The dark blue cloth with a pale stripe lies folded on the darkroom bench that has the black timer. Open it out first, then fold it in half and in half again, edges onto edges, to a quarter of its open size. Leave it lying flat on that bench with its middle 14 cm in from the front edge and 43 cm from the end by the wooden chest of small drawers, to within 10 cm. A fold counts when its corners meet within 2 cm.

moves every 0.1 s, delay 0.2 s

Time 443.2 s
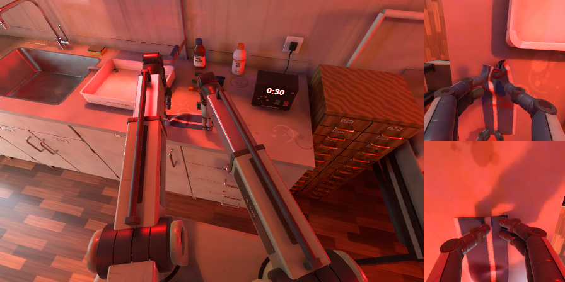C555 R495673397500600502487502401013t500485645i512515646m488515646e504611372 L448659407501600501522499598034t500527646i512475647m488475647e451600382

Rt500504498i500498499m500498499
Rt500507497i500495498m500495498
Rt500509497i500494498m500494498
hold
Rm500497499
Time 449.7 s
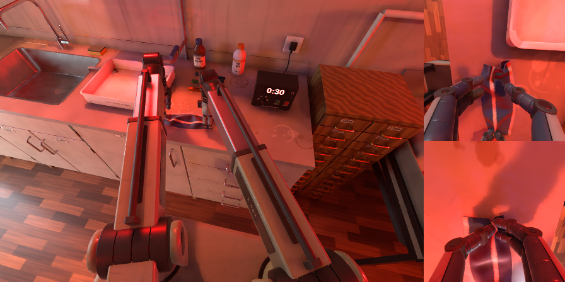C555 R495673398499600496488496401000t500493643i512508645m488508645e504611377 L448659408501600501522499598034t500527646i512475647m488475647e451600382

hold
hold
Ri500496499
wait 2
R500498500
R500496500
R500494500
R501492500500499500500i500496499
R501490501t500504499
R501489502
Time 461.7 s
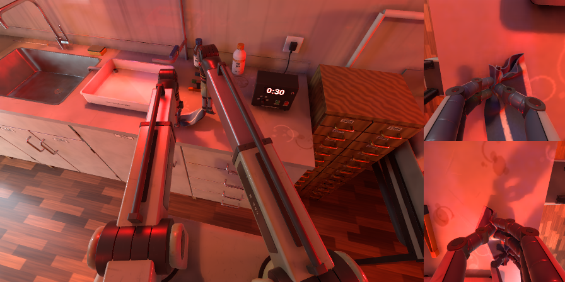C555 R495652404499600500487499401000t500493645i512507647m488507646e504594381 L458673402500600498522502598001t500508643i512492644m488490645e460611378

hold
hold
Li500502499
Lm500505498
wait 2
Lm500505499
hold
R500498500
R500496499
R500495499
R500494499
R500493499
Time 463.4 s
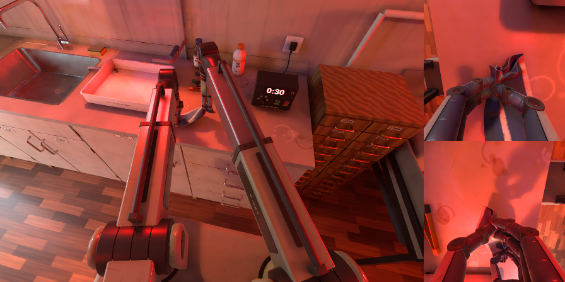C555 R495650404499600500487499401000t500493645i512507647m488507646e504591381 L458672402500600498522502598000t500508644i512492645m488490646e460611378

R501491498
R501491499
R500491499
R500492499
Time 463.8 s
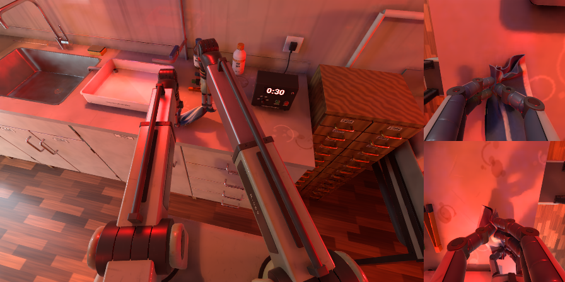C555 R495647403499600500487500401000t500493645i512507647m488507646e504589380 L458672402500600498522502598000t500508643i512492645m488490646e460611378

R501493499
R501493499
R501494500
hold
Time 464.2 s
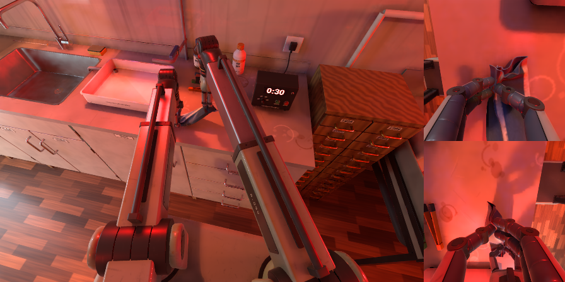C555 R495644403499600500487499401000t500493645i512507647m488506646e504587380 L458672402500600498522502598000t500508643i512492645m488490646e460611378

hold
hold
hold
hold
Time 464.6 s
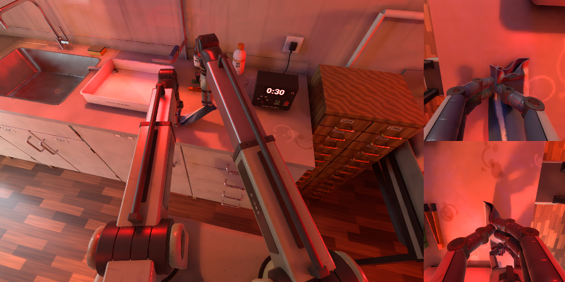C555 R495643403499600500487499401000t500493645i512507647m488506646e504586380 L458672402500600498522502598000t500508643i512493645m488490646e460611378

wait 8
R500500500t500502499i500497499 L501498500
Rt500505498i500495498m500497499 L501495500501500500500
R499501500i500494498m500496499 L502492500t500497499i500501500
R499501499t500505498 L502490500502500499500i500502500
R499502499t500505498 L502489500
R500501498t500506498m500498499 L501488501
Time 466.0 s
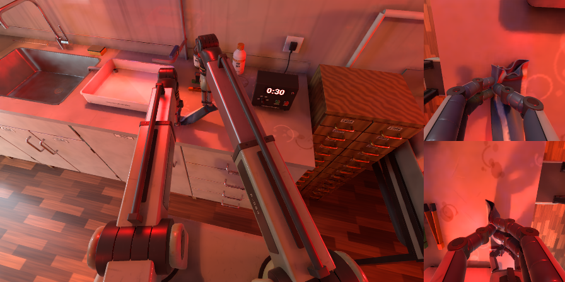C555 R495643403499600499487499401000t500494645i512507647m488504646e504586380 L459671402500600499522501598000t500506643i512492645m488493645e460610377

R500501498 L501486502t500498500
R501501498500501500500m500498499 L501485502
Ri500493497 L501485502
R502501499 L501484502
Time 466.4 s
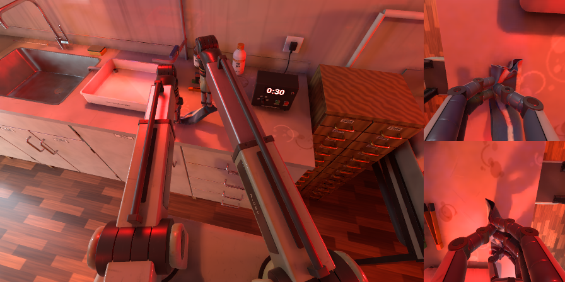C555 R495644402499600499487499401000t500494645i512507647m488504645e504586379 L459667403501600500522500598000t500506643i512493645m488493645e460607377

R503502498 L501484503
R503502498500501500500 L501484503
R503502497 L501484503
R504501498 L501483503
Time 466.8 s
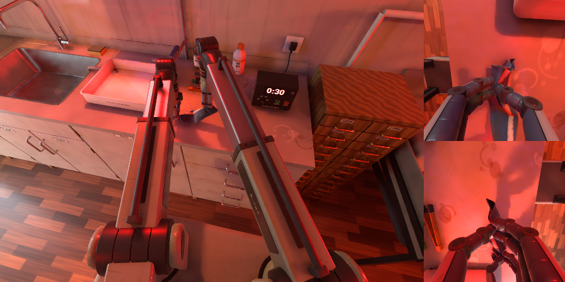C555 R496645402499600499486499401000t500494645i512507647m488503645e504587379 L459661404501600500522500598000t500506644i512493645m488493645e460603378

R504501497 L501483504
R504501498500501500500 L501484504
R504501497m500498499 L501485504
R505500498 L502485504
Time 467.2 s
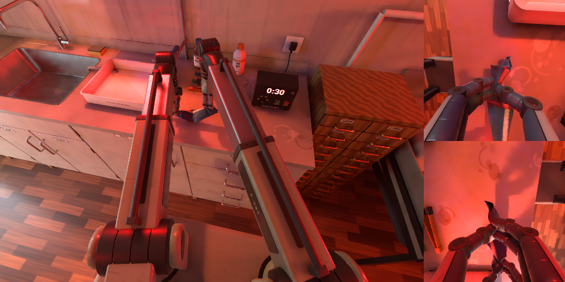C555 R497646401499600499485499401000t500494645i512507647m488503645e505588378 L459656405501600500522500598000t500506644i512493645m488493645e460598379

R506500497 L502486504
R507500498 L502487504
R506500498 L501488505
R506499498500501500500 L501489505
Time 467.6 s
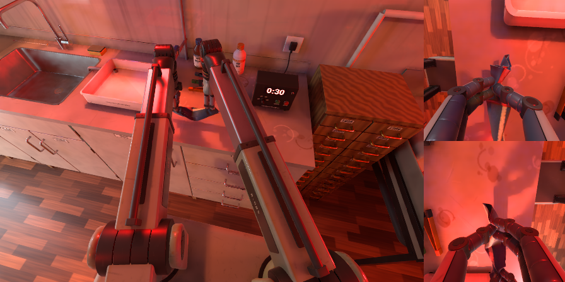C555 R498646400499600499484499401000t500494645i512507647m488503645e506588377 L460651406501600500522500598000t500506644i512493645m488493645e461594381

R505499498 L501490504
R505499498 L501492503
R503499498 L501494502
hold
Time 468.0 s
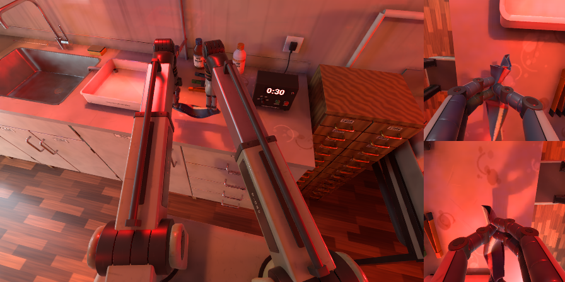C555 R500646400499600499483499401000t500494645i512507647m488503645e508588376 L460647408501600500522500598000t500506644i512493645m488493645e461591383

hold
hold
R503501500 L503501501
R505503501 L504503502
R507505501500501500500 L506505503500501500500
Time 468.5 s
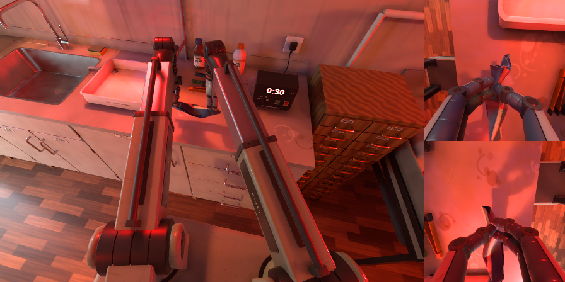C555 R501646399499600499483499401000t500494645i512507647m488503645e509588376 L460646409501600500522500598000t500506644i512493645m488493645e461590383

R508506501 L506506503
R509507501 L506507503
R510507501500501500500 L505508502501501500500
R510507501 L505508502
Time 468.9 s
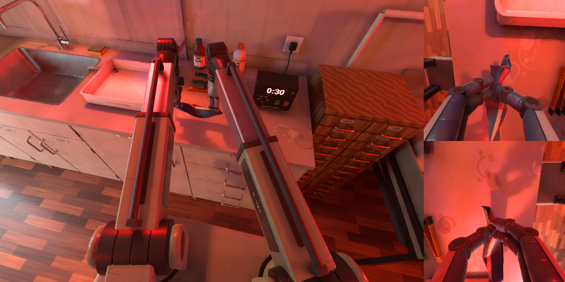C555 R503648400499600499482499402000t500494645i512507647m488503645e510590376 L462649410501600500523500597000t500506644i512493645m488493645e462591384

R509507499500501500500 L506508501500502500500
R509508499 L505508500
R508509498500501500500 L504508499
R507509498 L503508497500501500500
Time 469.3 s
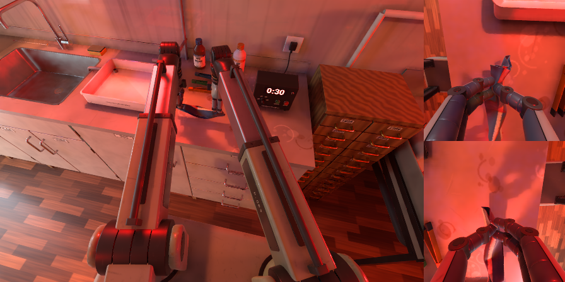C555 R506651400499600499481499402000t500494645i512507647m488503645e513592377 L464652410501600500524499597000t500506644i512493645m488493645e464594385

R506509498500501500500 L502508496
R505509496 L502508493
R503509494 L501508491
R502510491 L501508489
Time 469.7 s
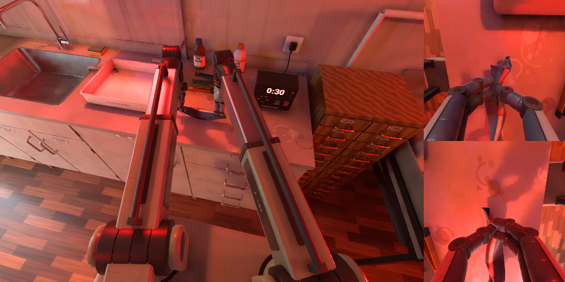C555 R508655399499600499480499402000t500494645i512507647m488503645e515595376 L464655410501600500525500597000t500506644i512493645m488493645e465597384

R501510489 L500508488
R500509487 L500508487
R499508485 L499506487
R499507485 L498505488
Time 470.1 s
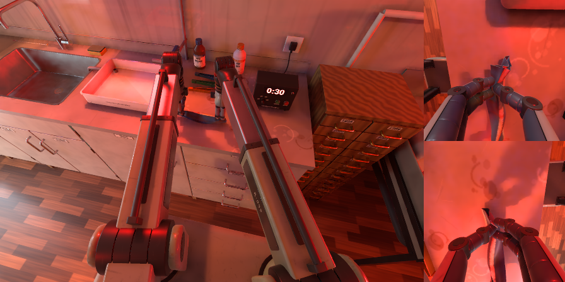C555 R509659396499600499480499402000t500494645i512507647m488503645e516598373 L465658406501600500525500597000t500506644i512493645m488493645e465599381

R499506486 L497505489
R498505488 L498504489
R498505488 L498503489
R498504488 L498502489
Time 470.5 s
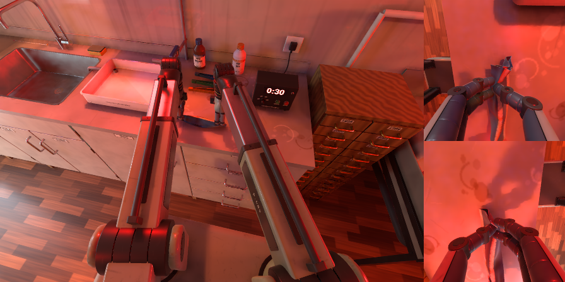C555 R509661391499600499480499402000t500494645i512507647m488503645e516601368 L464661402501600500525500597000t500506644i512493645m488493645e464601376

R498503489 L497502490
R498502490 L498502491
R499502491 L498502492
R499501492 L499501493
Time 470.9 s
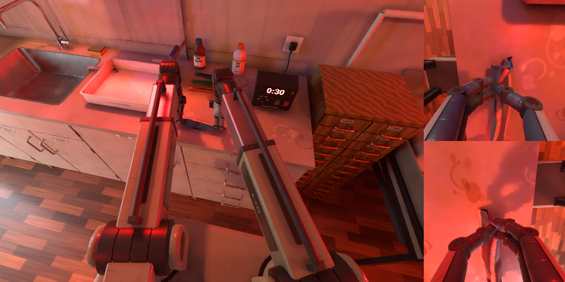C555 R508663387499600499480499402000t500494645i512507647m488503645e515603364 L463662398501600500525499597000t500506644i512493645m488493645e464603373

R499501493 L499500494
R499501495 L500500496
hold
hold
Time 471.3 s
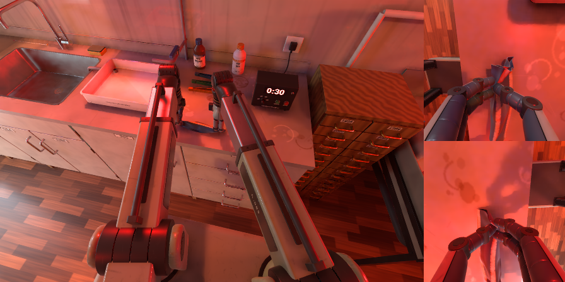C555 R507664385499600499480499402000t500494645i512507647m488503645e515603361 L462662396501600500525499597000t500506644i512493645m488493645e463603370

hold
R501492502 L501493501
R501485504 L501486503
R501478507 L501478506
R501474508 L501474508
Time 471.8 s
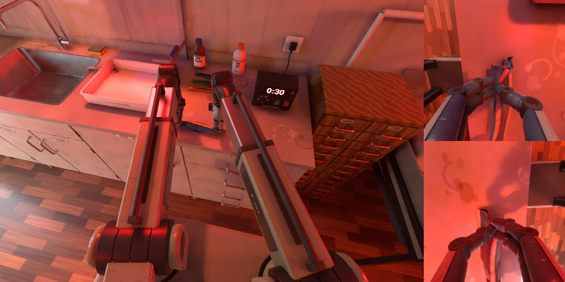C555 R507663385499600499480499402000t500494645i512507647m488503645e515603361 L463662396501600500525500597000t500506644i512493645m488493645e463603370

R502471509 L502471509
R502468510 L503468509
R501466511 L503466510
R501466511 L503465510
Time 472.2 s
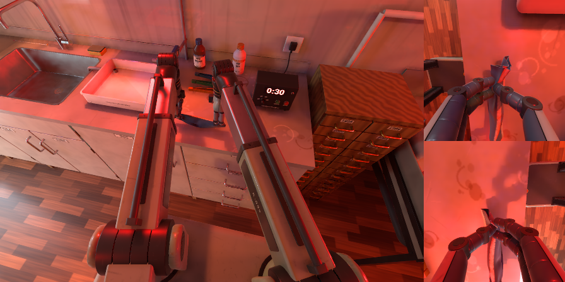C555 R508654388499600499480499402000t500494645i512507647m488503645e515596364 L463653398501600500525500597000t500506644i512493645m488493645e463596373

R501466511 L503466511
R501467510 L503467511
R501469509 L503469511
R501472508 L503472509
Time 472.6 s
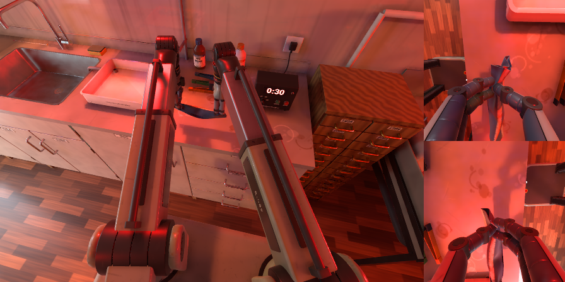C555 R508642392499600499480499402000t500494645i512507647m488503645e515586368 L464641402501600500525500597000t500506644i512493645m488493645e464586376

R501476507 L503476507
R502476508 L503477509
R505467522 L505468524
R506464530 L507465533
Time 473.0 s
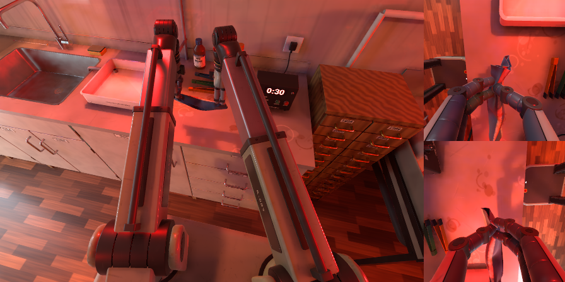C555 R508632395499600499480499402000t500494645i512507647m488503645e515578371 L465631405501600500525500597000t500506644i512493645m488493645e465578380

R500500500 L501502502
R491547457 L494549458
R493536464 L495537464
R504481514 L504479515
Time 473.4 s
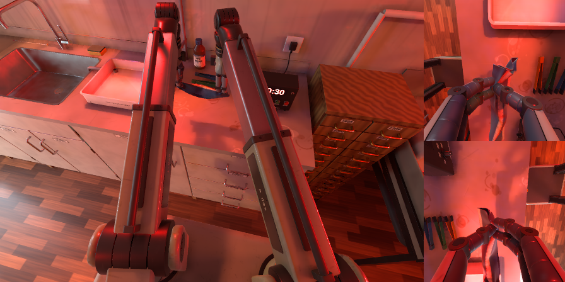C555 R509627399499600499480499402000t500494645i512507647m488503645e516570378 L466627410501600500525500597000t500506644i512493645m488493645e466570388

R508459537 L508456538
R501502498 L501498501
R494542457 L492538460
R499514480 L497511482
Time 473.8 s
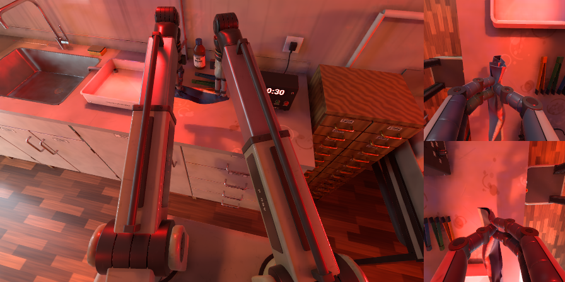C555 R505627398499600499480499402000t500494645i512507647m488503645e511573374 L462626410501600500525500597000t500506644i512493645m488493645e462573384

R510462532 L507461533
R507471528 L506470529
R494523477 L494524478
R488544451 L488545452
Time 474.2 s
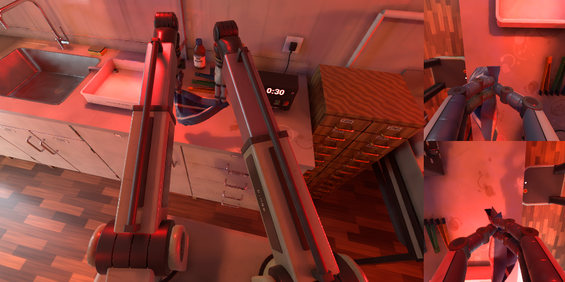C555 R510627398499600500480500402000t500494645i512507647m488503645e516575373 L466625411501600501525499597000t500506644i512493645m488493645e466574383

R495512480 L495512480
R503482515 L504481515
R505479523 L506479523
L503490511
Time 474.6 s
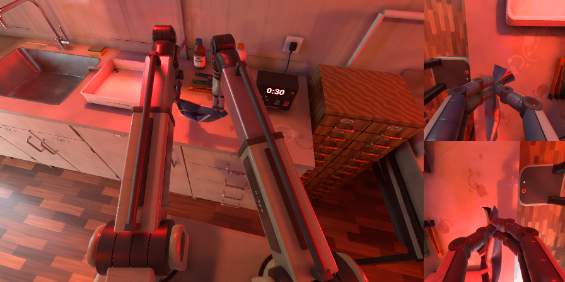C555 R507634390500600500480500402000t500494645i512507647m488503645e514580366 L464633403501600501525499597000t500506644i512493645m488493645e464580377

hold
hold
hold
hold
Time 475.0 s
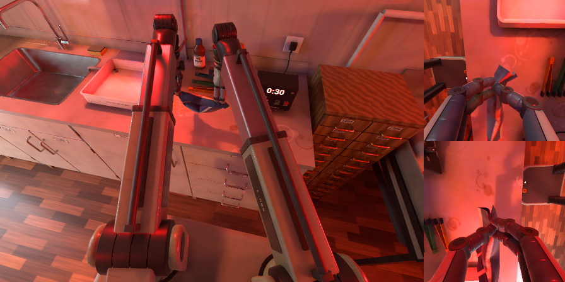C555 R508631393499600499480499402000t500494645i512507647m488503645e515576371 L465629406501600500525500597000t500506644i512493645m488493645e465575382

hold
hold
R504479515 L503481513
R505468523 L505471519
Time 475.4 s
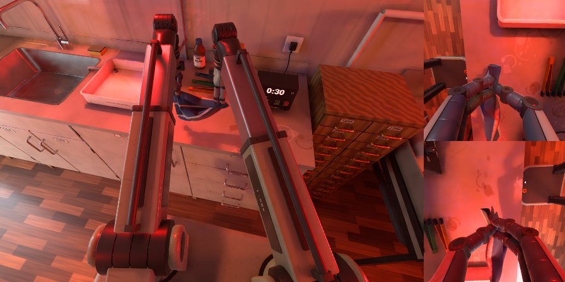C555 R508631393499600499480499402000t500494645i512507647m488503645e515576371 L465629406501600500525500597000t500506644i512493645m488493645e465575382

R497499496 L498499491
R487546455 L489544449
R490534465 L491533460
R503477517 L503479514
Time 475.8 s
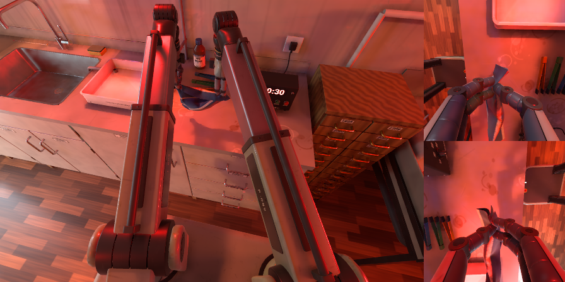C555 R503629393499600499480499402000t500494645i512507647m488503645e511571373 L461627405501600500525500597000t500506644i512493645m488493645e461571383

R512445553 L511448550
R505487518 L504486515
R492547460 L491542458
R492544458 L491538456
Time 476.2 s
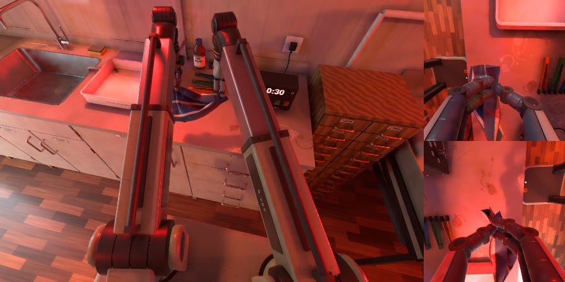C555 R504625397499600499480499402000t500494645i512507647m488503645e510572372 L461624408501600500525499597000t500506644i512493645m488493645e461572381

R504487509 L504483507501500500500
R514442556 L515440553
R508473528 L509473527
R494530470 L496532470
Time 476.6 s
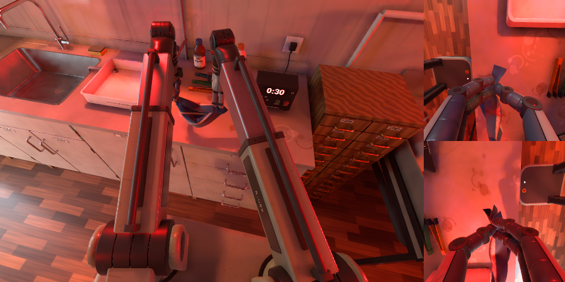C555 R507630394500600500480500402000t500494645i512507647m488503645e514578368 L464627403501600501525499597000t500506644i512493645m488493645e464577376

R490539453 L492542454
R497498486 L499501489
R503469518 L506471521
R504473522 L506474524
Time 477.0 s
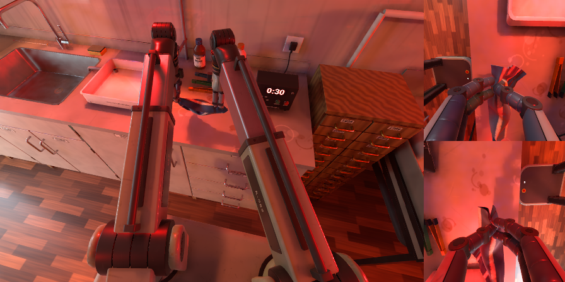C555 R506634389499600499480499402000t500494645i512507647m488503645e514578368 L464632398501600501525499597000t500506644i512493645m488493645e464578375

L503489510
hold
R501498499
hold
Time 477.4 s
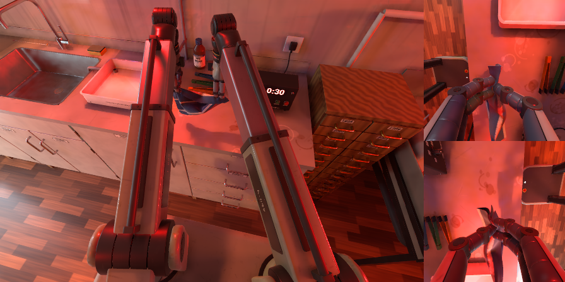C555 R507626395499600499480499402000t500494645i512507647m488503645e514571372 L465624405501600500525499597000t500506644i512493645m488493645e465571380

hold
hold
R500499499
hold
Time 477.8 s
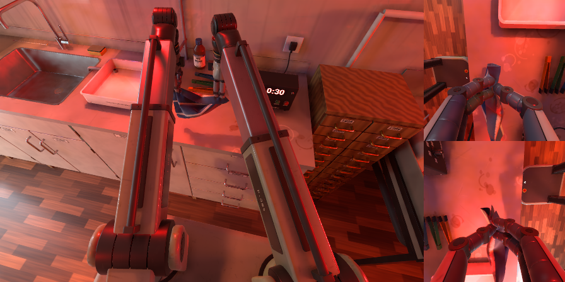C555 R507626395499600499480499402000t500494645i512507647m488503645e514571373 L465624405501600501525499597000t500506644i512493645m488493645e465571380

hold
hold
hold
hold
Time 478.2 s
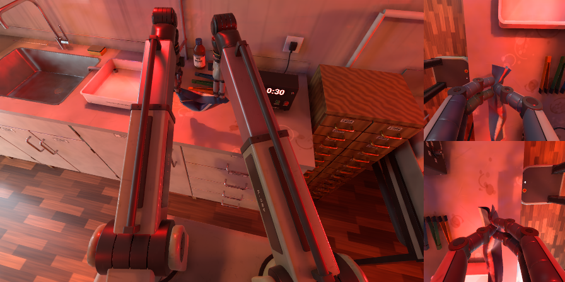C555 R507626395499600499480499402000t500494645i512507647m488503645e514571372 L465624405501600501525499597000t500506644i512493645m488493645e465571380

hold
hold
hold
hold
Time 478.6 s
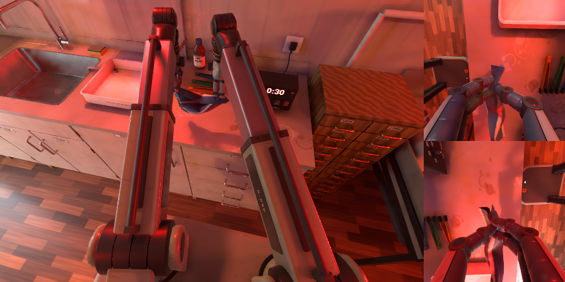C555 R507626395499600499480499402000t500494645i512507647m488503645e514571372 L465624405501600501525499597000t500506644i512493645m488493645e465571380

hold
hold
hold
hold
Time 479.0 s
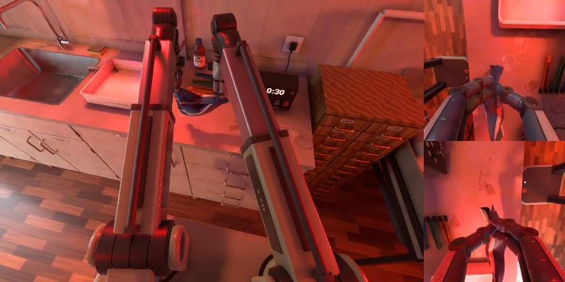C555 R507626395499600499480499402000t500494645i512507647m488503645e514571372 L465624405501600501525499597000t500506644i512493645m488493645e465571380

hold
hold
hold
hold
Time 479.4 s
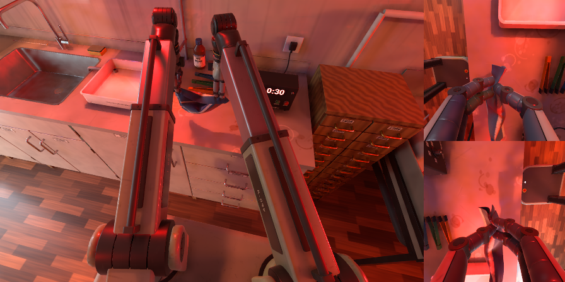C555 R507626395499600499480499402000t500494645i512507647m488503645e514571372 L465624405501600501525499597000t500506644i512493645m488493645e465571380

hold
hold
hold
hold
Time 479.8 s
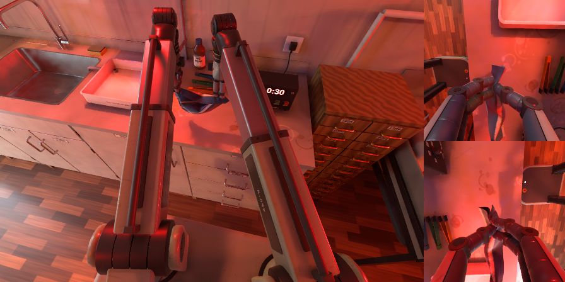C555 R507626395499600499480499402000t500494645i512507647m488503645e514571372 L465624405501600501525499597000t500506644i512493645m488493645e465571380

hold
hold
hold
hold
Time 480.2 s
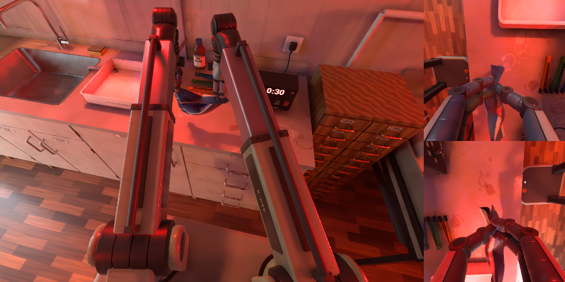C555 R507626395499600499480499402000t500494645i512507647m488503645e514571372 L465624405501600501525499597000t500506644i512493645m488493645e465571380

hold
hold
hold
hold
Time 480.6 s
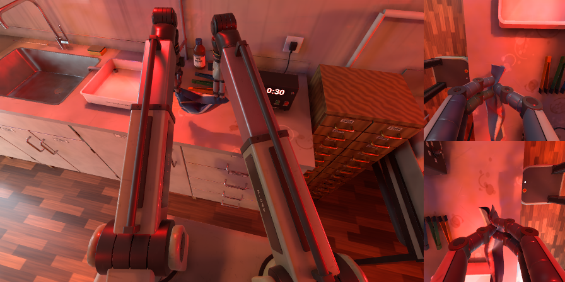C555 R507626395499600499480499402000t500494645i512507647m488503645e514571372 L465624405501600501525499597000t500506644i512493645m488493645e465571380

hold
hold
hold
hold
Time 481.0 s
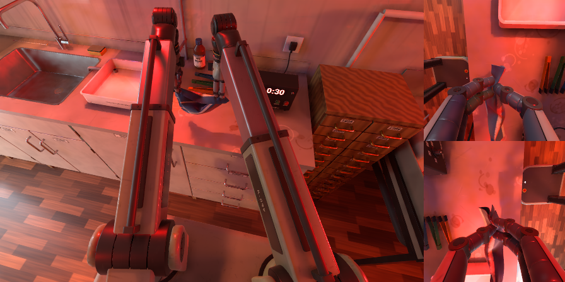C555 R507626395499600499480499402000t500494645i512507647m488503645e514571372 L465624405501600501525499597000t500506644i512493645m488493645e465571380

hold
hold
R501499501 L500499501
R502501505 L501500505
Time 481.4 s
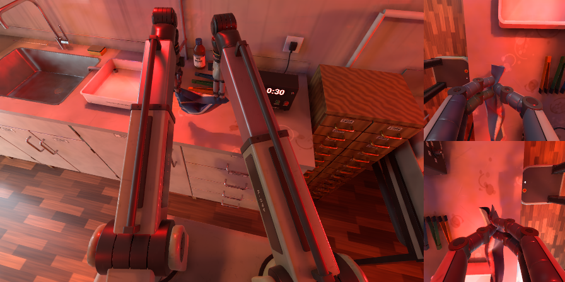C555 R507626395499600499480499402000t500494645i512507647m488503645e514571372 L465624405501600501525499597000t500506644i512493645m488493645e465571380

R504502509 L501502510
R505503513 L502504514
R505504515 L502505516
R505505516 L503505517
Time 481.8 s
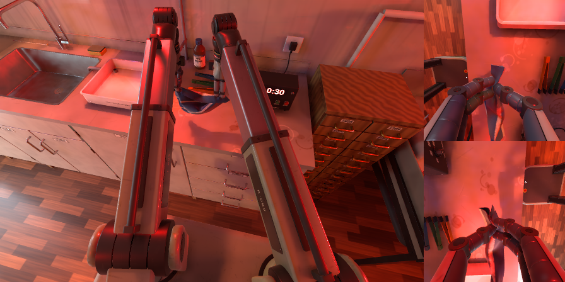C555 R508626397499600499480499402000t500494645i512507647m488503645e514571374 L465625407501600501525499597000t500506644i512493645m488493645e466571382

R505507516 L503505517
R505507515 L503506516
R504507514 L502507515
R503508512 L502508513
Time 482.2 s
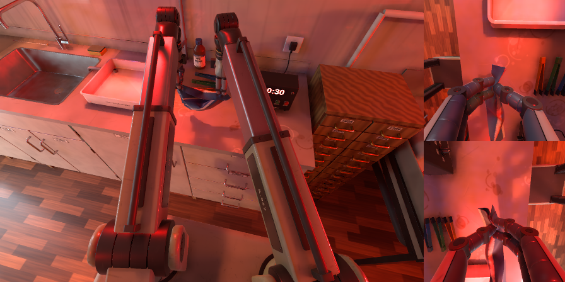C555 R509629403499600499480499402000t500494645i512507647m488503645e516573379 L466627413501600500525499597000t500506644i512493645m488493645e466573388

R503509509 L502509510
R502510505 L502510506
R502511501 L501511502
R501513497 L499512498
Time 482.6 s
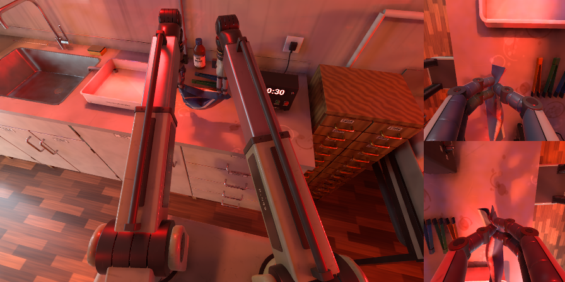C555 R510632407499600499480499402000t500494645i512507647m488503645e517575384 L467630418501600500525499597000t500506644i512493645m488493645e467575393

R500514494 L498514495
R499515490 L497515491
R498516488 L497517488
R498517486 L496518486
